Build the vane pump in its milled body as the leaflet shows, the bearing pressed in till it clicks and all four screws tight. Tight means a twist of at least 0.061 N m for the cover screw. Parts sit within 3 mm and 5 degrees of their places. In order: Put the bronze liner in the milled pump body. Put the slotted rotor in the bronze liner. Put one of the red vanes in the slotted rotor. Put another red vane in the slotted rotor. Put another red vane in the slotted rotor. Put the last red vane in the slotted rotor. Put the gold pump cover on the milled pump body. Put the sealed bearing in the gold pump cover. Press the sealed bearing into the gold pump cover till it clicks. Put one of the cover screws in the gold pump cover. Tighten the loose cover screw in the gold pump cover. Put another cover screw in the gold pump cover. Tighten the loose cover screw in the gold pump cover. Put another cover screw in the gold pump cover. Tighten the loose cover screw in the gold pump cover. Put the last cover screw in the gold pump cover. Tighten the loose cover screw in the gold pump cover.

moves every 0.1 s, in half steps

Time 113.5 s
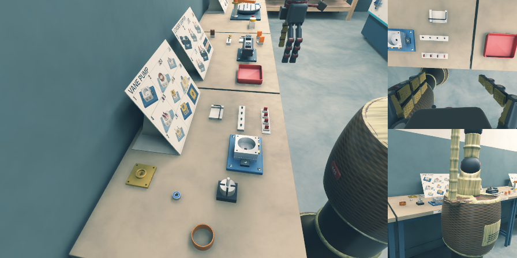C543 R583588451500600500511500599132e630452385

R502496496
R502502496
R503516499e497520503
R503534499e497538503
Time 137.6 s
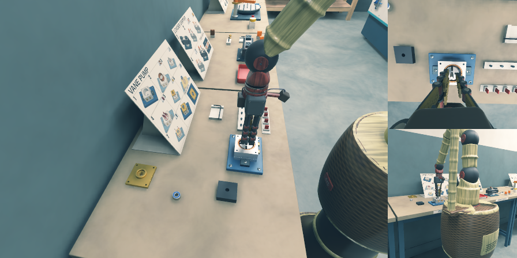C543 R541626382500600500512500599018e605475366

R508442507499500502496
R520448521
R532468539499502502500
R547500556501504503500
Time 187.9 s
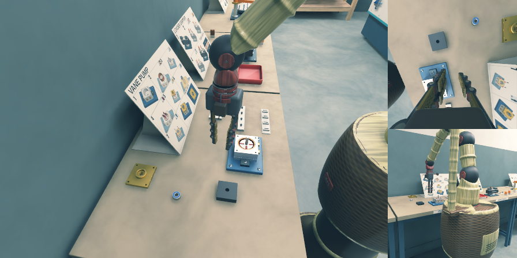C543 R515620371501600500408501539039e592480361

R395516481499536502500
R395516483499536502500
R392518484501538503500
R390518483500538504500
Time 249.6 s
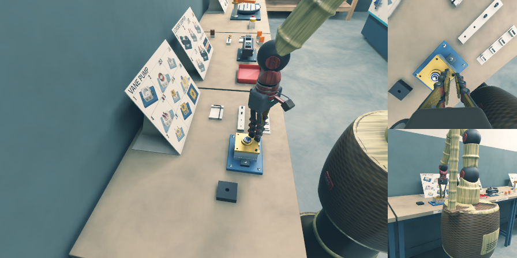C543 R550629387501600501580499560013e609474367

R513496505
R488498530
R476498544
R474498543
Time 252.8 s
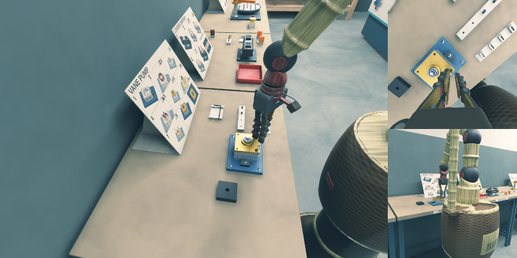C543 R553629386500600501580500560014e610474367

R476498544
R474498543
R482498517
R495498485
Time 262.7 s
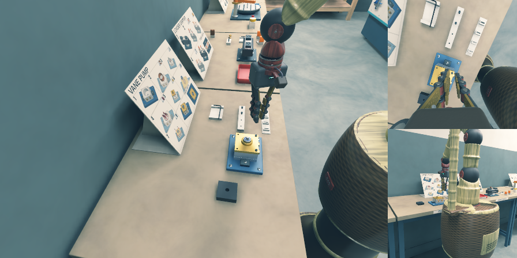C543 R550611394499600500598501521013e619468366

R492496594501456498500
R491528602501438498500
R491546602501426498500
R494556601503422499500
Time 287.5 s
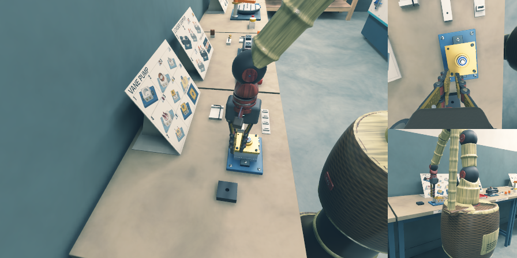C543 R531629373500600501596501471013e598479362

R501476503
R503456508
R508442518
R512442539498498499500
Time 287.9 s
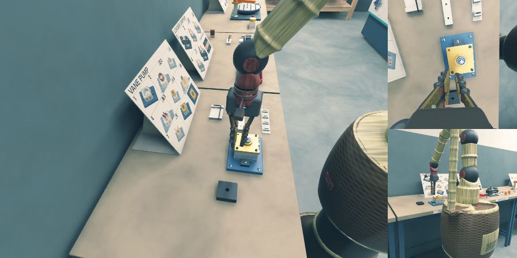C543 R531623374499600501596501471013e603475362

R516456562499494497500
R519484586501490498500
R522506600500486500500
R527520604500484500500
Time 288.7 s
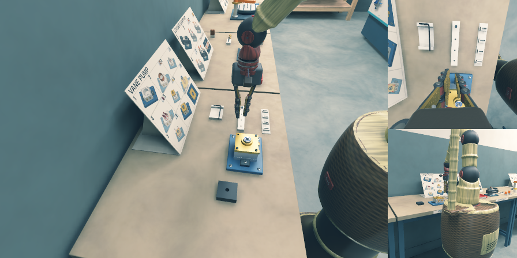C543 R540622412500600499600500491013e605477379

R527524604503480499500
R526524601503482499500
R525522599503482499500
R523520591502484501500
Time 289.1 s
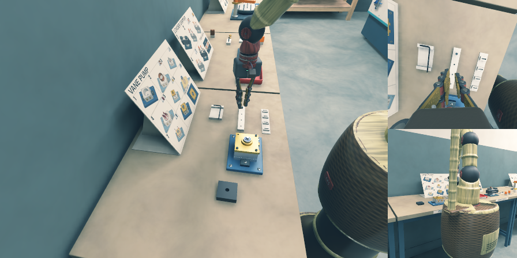C543 R545627434500600499600500505013e603482391

R522520580504488502500
R516524556504492500500
R510528534
R505526515
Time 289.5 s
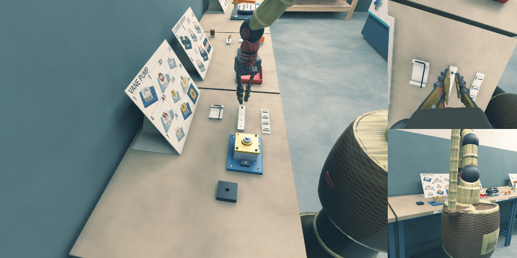C543 R548632447500600499599500511013e602487399

R503518503
R501506498
hold
hold
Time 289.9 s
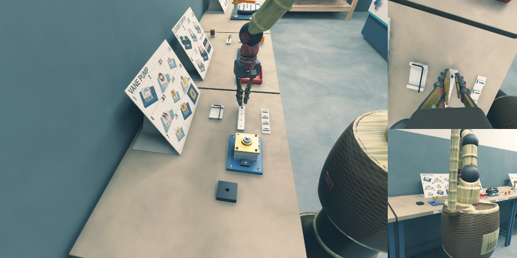C543 R548636448500600500599500511013e601488400

hold
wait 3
R502496494
hold
hold
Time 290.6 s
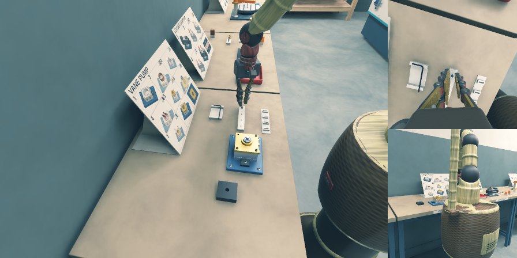C543 R548636448500600500599500511013e601488400

hold
hold
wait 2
R502502496
R502510496
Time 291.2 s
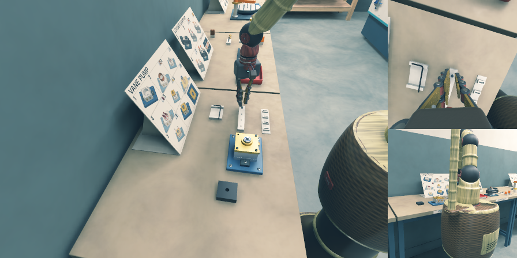C543 R548637447500600500599500511013e600489400

R502518496
R501518498
R501514498
R501508498
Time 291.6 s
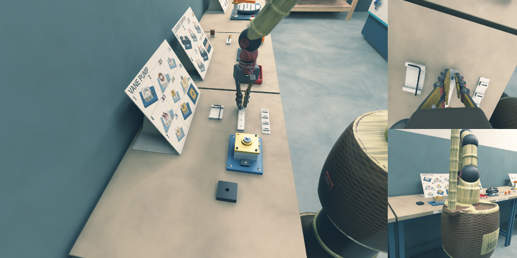C543 R548641447501600500599499511013e599491402

R501502498
hold
R501496498499498502487
hold
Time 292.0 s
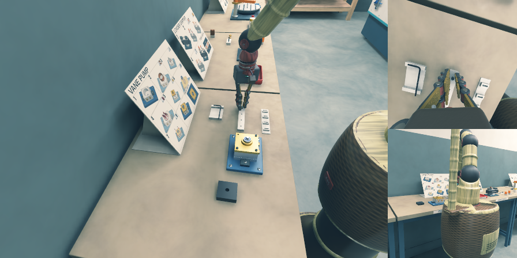C543 R548641447500600500599500512013e598491402

R503496499500500500500
hold
hold
hold
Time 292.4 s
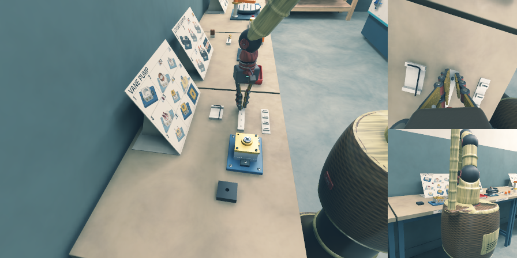C543 R548641447500600500599500512011e599491402

hold
hold
hold
hold
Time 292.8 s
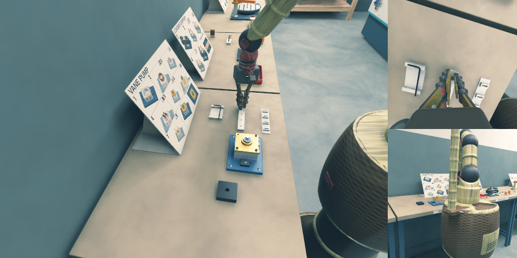C543 R548641447500600500599500512007e599491402

hold
hold
R502488496
R502478494
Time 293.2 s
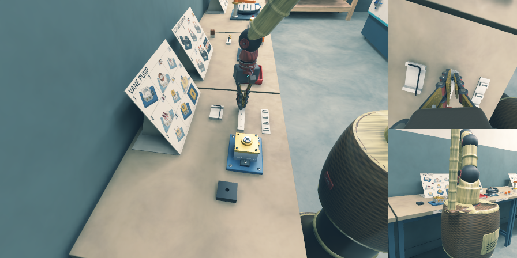C543 R548641447500600500599500512007e599491402

R499468487
R494464472500496500500
R488466445500490500500
R483472424500486500500
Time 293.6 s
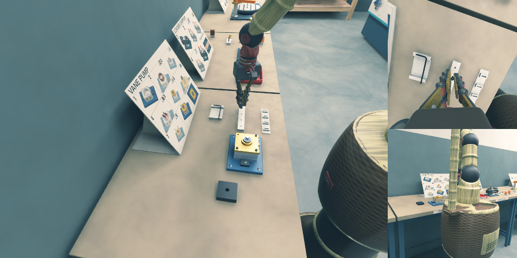C543 R546634440500600500599500516007e601486396

R480474410500482500500
R476474404498478499500
R475472401498476499500
R477472402498474499500
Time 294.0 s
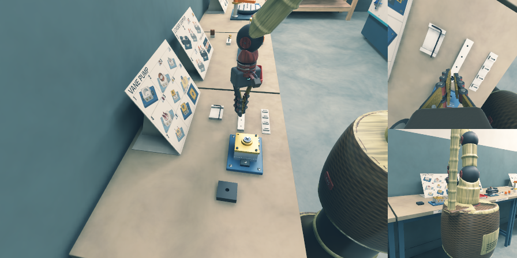C543 R541629420500600501595499532007e601481385

R476472404497474501500
R478474405497476501500
R481474414497480501500
R484478427498486499500
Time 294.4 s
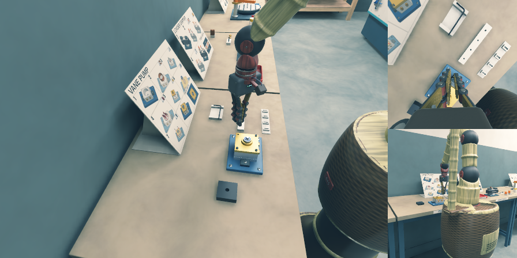C543 R536624401500600501588500547007e602477375

R487482443498490499500
R489488457497492501500
R493496475
R498504488
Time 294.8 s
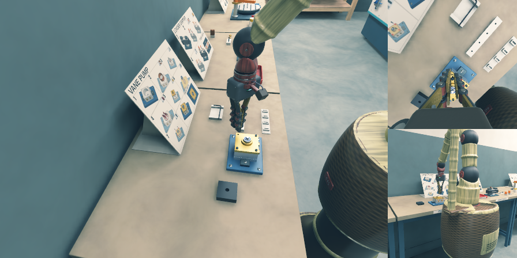C543 R534622393500600500586500551007e602476370

hold
R502500501500500500500
hold
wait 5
R501496503
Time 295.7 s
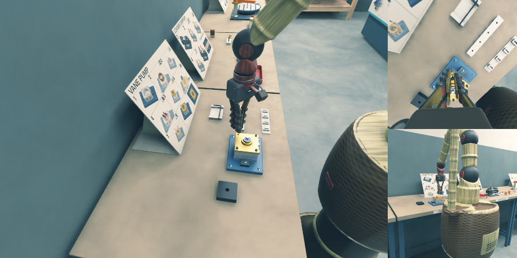C543 R534623393500600500586500551007e602477370

hold
hold
hold
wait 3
R503504499
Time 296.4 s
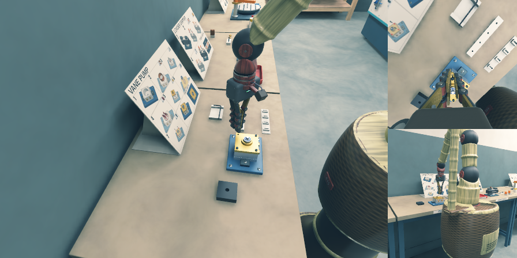C543 R534623393500600500586500551007e602477370

R503510499
R503514499
R503512499
R503510499
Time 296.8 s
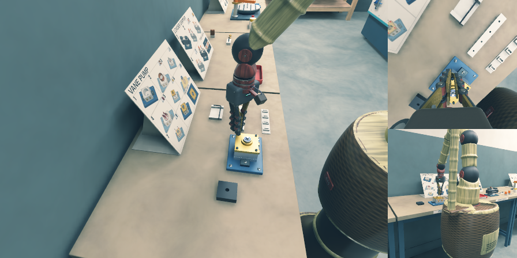C543 R534627393500600500586500551007e600478371

R503510499
R502508501
R502508501
hold
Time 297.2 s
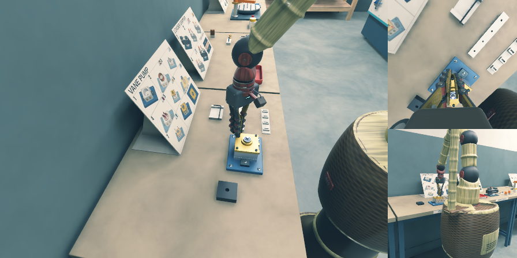C543 R534629393500600500586500551007e599479371

hold
hold
R503500499500502500500
R504500500500518500500
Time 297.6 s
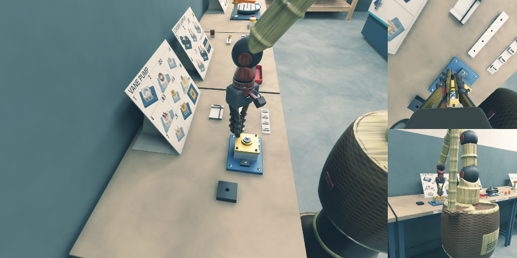C543 R534629393500600500587500549007e599479371

R504500500500536500500
R506500500500558500500
R508500501500576500500
R508500501500586500500
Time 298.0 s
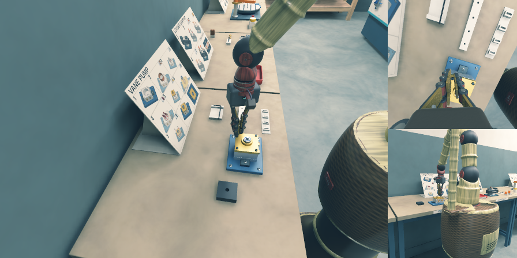C543 R535629393500600500600500506007e599479371

R509500499500586500500
R509500499500586500500
R508500497500588500500
R508498497500588500500
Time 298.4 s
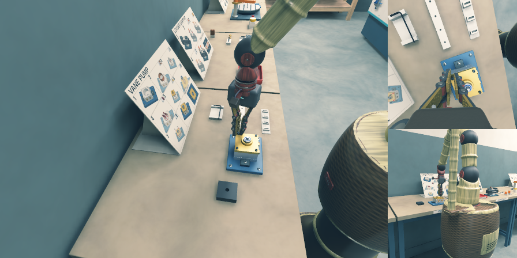C543 R536629393500600500584500446007e600479371

R508498497500584500500
R508498497498568499500
R505498498498550499510
R505498498500526500506
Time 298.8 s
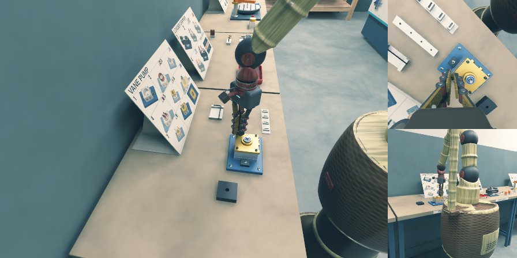C543 R536629392500600500552500414007e600479371

R504498500500508500500
hold
hold
hold
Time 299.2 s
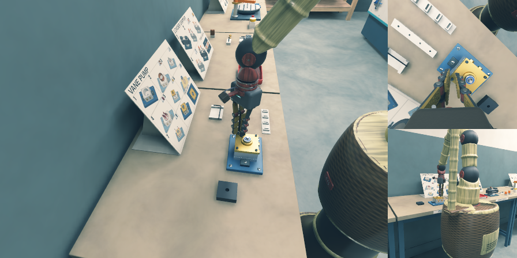C543 R536629392500600500551500414013e600479371

hold
hold
R503498499
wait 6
R500496506
R498496510
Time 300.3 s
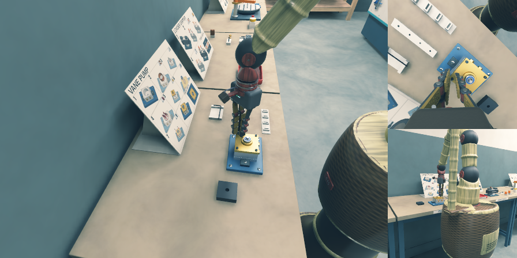C543 R536629392500600500551500414013e600479371

R485496500
R473496487
R471496475
R483496472
